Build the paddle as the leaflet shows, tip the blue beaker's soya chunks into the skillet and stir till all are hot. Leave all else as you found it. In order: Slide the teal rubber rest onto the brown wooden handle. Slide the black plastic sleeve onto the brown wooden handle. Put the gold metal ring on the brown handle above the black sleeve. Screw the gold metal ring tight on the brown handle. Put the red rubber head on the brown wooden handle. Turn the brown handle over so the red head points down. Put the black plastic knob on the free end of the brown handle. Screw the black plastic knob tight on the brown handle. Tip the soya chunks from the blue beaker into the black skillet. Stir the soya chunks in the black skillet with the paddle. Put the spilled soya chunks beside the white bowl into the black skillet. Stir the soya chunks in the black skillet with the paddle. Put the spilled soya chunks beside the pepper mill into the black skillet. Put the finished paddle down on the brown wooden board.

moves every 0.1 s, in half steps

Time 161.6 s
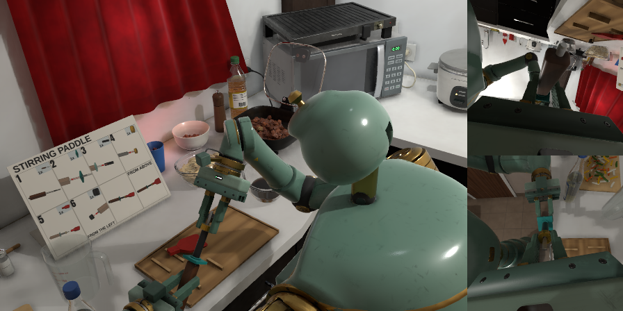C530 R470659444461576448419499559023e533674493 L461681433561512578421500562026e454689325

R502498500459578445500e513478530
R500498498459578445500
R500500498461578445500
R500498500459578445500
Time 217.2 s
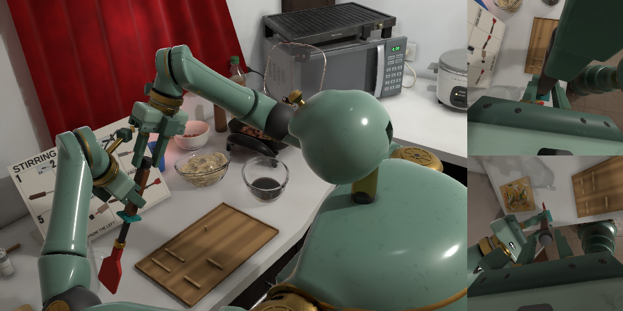C530 R441622456460589480558542570037e516619490 L434643455524586545570516430026e426632368

R502500500542408523500
R502500500542408523500e482528482
R502498500542408521500
R500500498542408521500e492508490
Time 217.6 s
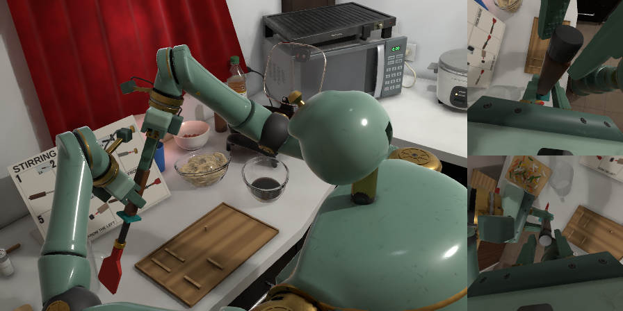C530 R441622456460589480491518598037e512624487 L434643455524586545570516430026e426633368

R500500498542408523500e500502500
R502498500542408523500e502500502
R502498500544408521500
R502500498544408521500
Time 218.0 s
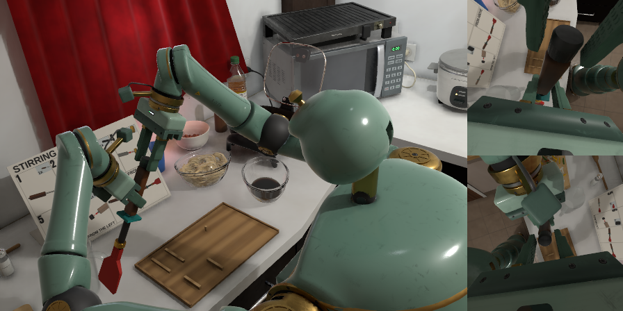C530 R441622456459589480429483569037e512624486 L434643455524586545570516430026e426632368

R502500498540414521463
R502500500526444514500
R502500500510476506500
hold
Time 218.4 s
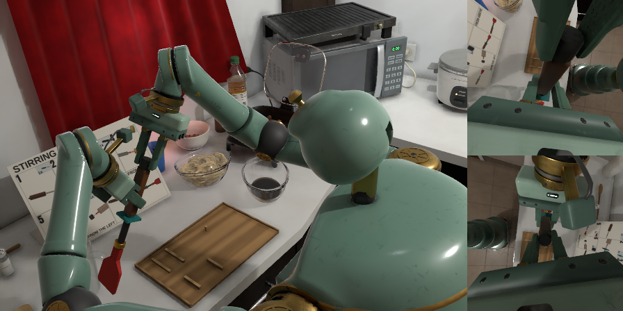C530 R441622456459589480413468537024e510627484 L434643455524586544570516430026e426632368

hold
hold
R500498498500500500500
hold
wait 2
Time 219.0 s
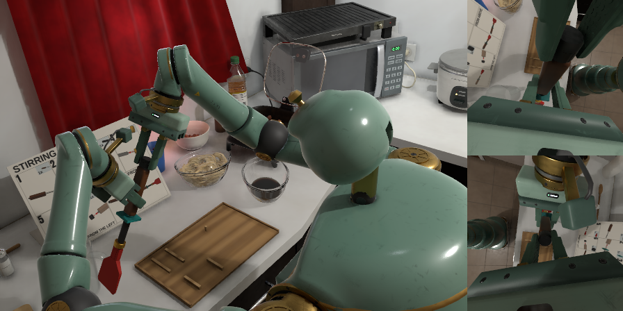C530 R441622456459589480413468537024e510627484 L434643455524586545570516430026e426632368

R502500498482538490500
R502500498464576483500
R502500500458592479500
R502498498458592479500
